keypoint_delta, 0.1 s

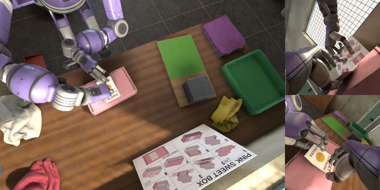R -123 719 195, 0 100 0, 88 0 47, 25, tips 15 27 124, 23 67 126, 6 67 125, -10 40 66. L -124 727 275, 71 56 -42, -34 80 50, 35, tips 15 -19 124, 24 -70 125, 6 -69 125, -10 -40 66. Base. Camera 843, 8 96 27, 100 -8 0

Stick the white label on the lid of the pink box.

R502501501503500503495500498t500500501i500500500m500500500r500500500 L500500500501496498498503502t500499500i500500500m501501500r500500500 B500500500
